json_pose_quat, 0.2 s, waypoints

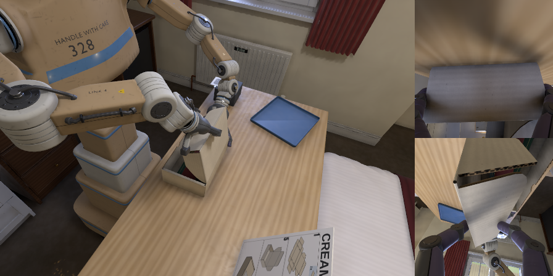R 489 -29 217, 9 63 -77, -99 -4 -15, 42, tips 0 -29 147, 0 30 147. L 452 102 37, 3 -82 -58, 100 3 0, 126, tips 0 91 135, 0 -87 137. Base. Camera 672 -502 736, -24 64 -73, 91 42 7
{"right": {"position": [0.489, -0.029, 0.217], "rotation": [0.279, -0.695, 0.636, 0.188], "gripper": 0.042, "thumb": [0.000, -0.029, 0.147], "index": [0.000, 0.030, 0.147]}, "left": {"position": [0.452, 0.102, 0.037], "rotation": [0.332, 0.617, 0.638, -0.320], "gripper": 0.126, "thumb": [0.000, 0.091, 0.135], "index": [0.000, -0.087, 0.137]}, "base": [0.000, 0.000, 0.000]}

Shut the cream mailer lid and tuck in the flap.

{"right": {"position": [0.470, -0.028, 0.211], "rotation": [0.296, -0.701, 0.627, 0.166], "thumb": [0.000, -0.028, 0.146], "index": [0.000, 0.030, 0.148]}, "left": {"position": [0.452, 0.101, 0.036], "thumb": [0.000, 0.080, 0.141], "index": [0.000, -0.072, 0.144]}}
